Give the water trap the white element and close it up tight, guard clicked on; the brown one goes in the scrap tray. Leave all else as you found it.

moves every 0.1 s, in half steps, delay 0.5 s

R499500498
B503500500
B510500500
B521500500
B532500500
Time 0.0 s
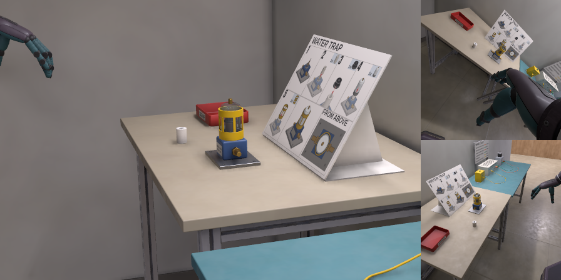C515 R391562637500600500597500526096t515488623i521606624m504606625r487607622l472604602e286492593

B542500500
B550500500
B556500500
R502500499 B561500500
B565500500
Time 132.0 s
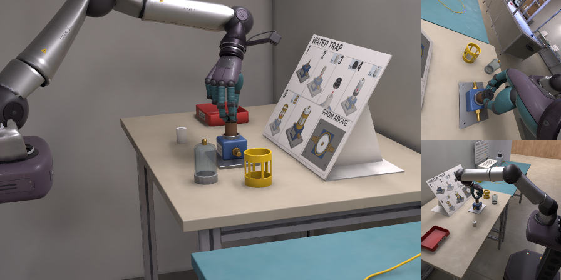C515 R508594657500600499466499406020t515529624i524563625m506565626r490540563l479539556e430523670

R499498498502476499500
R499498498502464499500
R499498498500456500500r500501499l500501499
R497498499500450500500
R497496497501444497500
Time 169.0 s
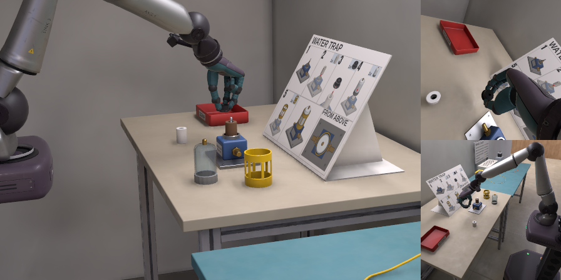C515 R504596691500600500570500572019t514529624i524562625m506563625r490543556l478542551e421501629

R499536498500508500500
R499534498500508500500
R499530498
R497526499500506500500
R497518497
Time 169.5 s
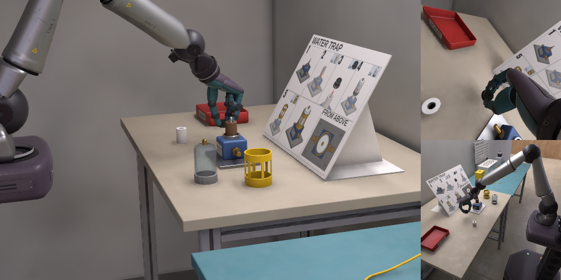C515 R504606692500600500578500562019t515529624i523563626m506563625r490543556l478542551e423502635

hold
R497500499
hold
hold
hold
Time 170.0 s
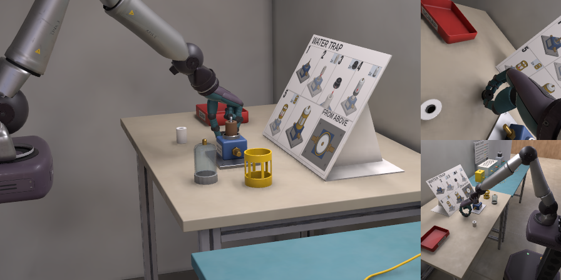C515 R504614692500600500582500558019t515529624i523563626m506563625r490543556l478542551e426505639

hold
R501498497
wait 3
R497500497
R497504497
R497506497
R499508498
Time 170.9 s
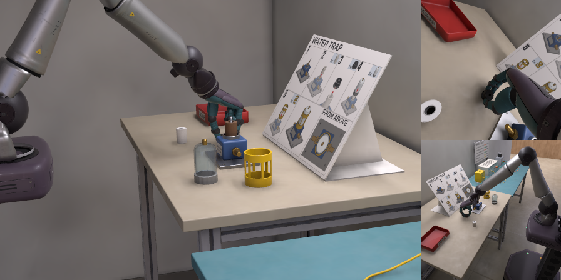C515 R504615692500600500582500557019t515529624i523563626m506563625r490543556l478542551e426505640

R499508498
R499506498
R497504499
hold
hold
hold
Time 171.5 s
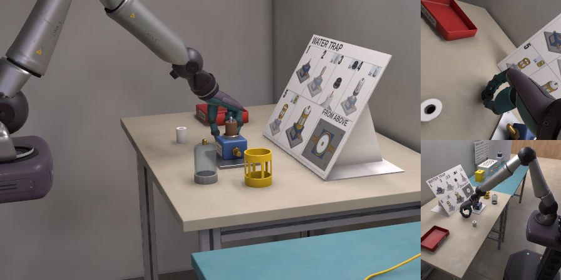C515 R504617692500600500582501557019t515529624i523563626m506563625r490543556l478542551e427505640

hold
Rt501516495i499490496m500494498
Rt500505499i500497499m500498499
Rt500499500i500501500m500501500
Rt500497500i499504500m500503500
Rt500496500i499505500m500505500
Rt500487500i500516500m500515501r500498504l501498502
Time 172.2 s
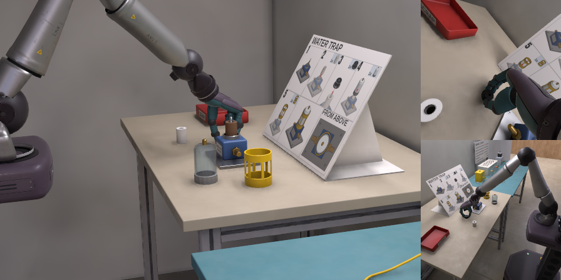C515 R504618692500600500582500557019t515529624i523563626m506563625r490543556l478542551e427506640

Rt501490500i500513500r500499503l501497503
Rt501493500i500508500m500509501r500498507l501498505
Rt500499500m500502500r500500504
hold
Rr500500502l500500502
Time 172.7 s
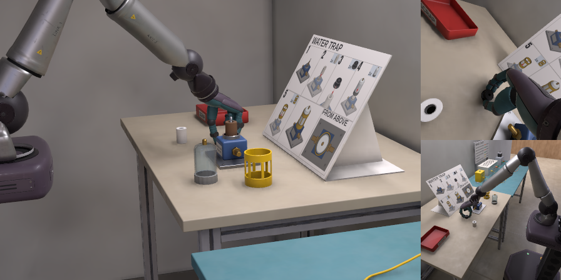C515 R504618692500600500582501557028t514524624i523567626m506567625r490543556l478542551e428506640

R499498498r500500502
Rr500500502l500500502
Rr500500502
Rl500500502
Rr500499501
R499496498r500499501
R499486498
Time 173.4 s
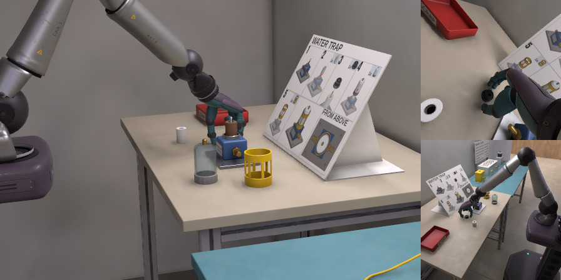C515 R504618692500600500582500557047t515516624i523578626m506578625r490541564l478539558e428506640

R499474498502502499500
R499462498
R499458498500504500500
R501452497500506500500
R500448496500508500500
R500442494500512500500
R500440489500516500500
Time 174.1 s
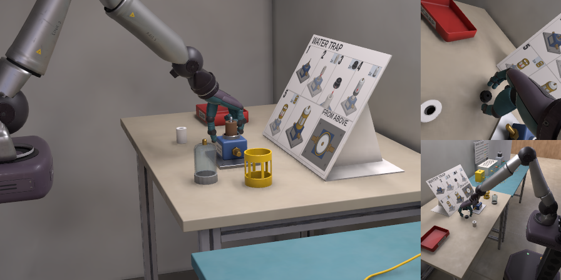C515 R504615692500600500583500556047t515516624i523578626m506578625r490540566l478539560e426505640

R499436485500520500500
R500434483500524500500
R500432478500528500500
R503432473500534500500
R503438463500538500500
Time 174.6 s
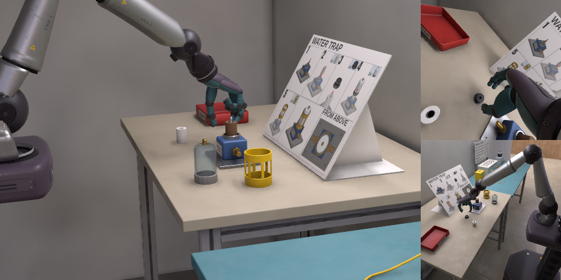C515 R505604692500600500586500551047t515516624i523578626m506578625r490540566l478539560e419501641

R505448451498540501500
R507466440497542499500
R508482431499542498500
R509492426500540500500
R508496424500540500500
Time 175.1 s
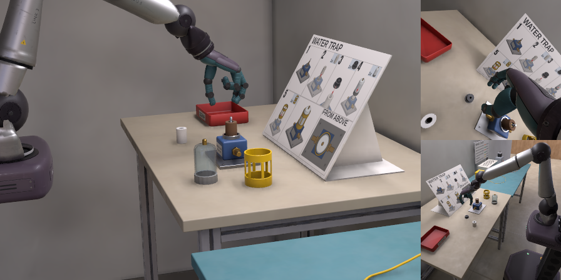C515 R505589687500600501595500532047t515516624i523578626m506578625r490540566l478539560e408498643

R507500427500538500500
R505504430498538501500
R506514436498534501500
R506526442500532500500
R504538460500526500500
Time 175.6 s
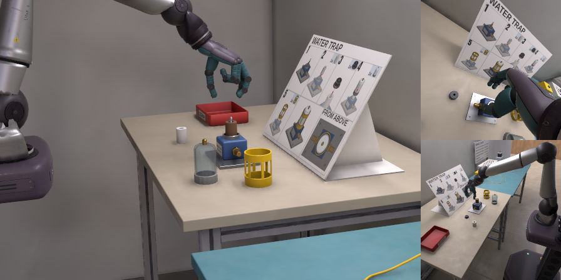C515 R507584673500600500600500500047t515516624i523578626m506578625r490540566l478539560e402496645

R502544476500520500500
R500546489500514500500
R499544496500510500500
R499540498499508498500
R497534499499506498500
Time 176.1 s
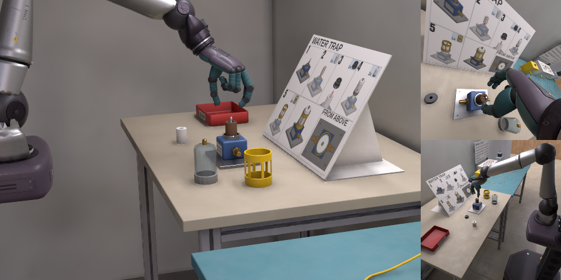C515 R508587659500600500596500473047t515516624i523578626m506578625r490540566l478539560e402497648

R497522499
R499510496500502500500
hold
hold
hold
